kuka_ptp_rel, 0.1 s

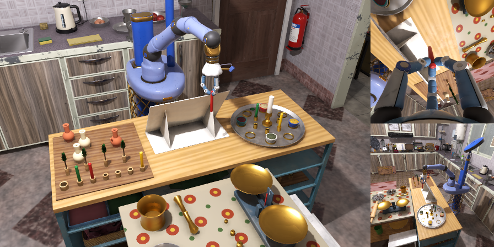R joints -28 42 -31 49 19 85 60, 642 138 320, 13 -1 -99, 57 -82 9, 9, tips 0 -12 146, 11 7 145, -11 6 146. Torso joints 592. Base. Camera 1939 -453 1176, -76 27 -59, 33 94 0

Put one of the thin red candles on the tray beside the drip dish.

GRIP(0.0)
SET_base({forward 0.0, left 22.6, turn_left 0.07})
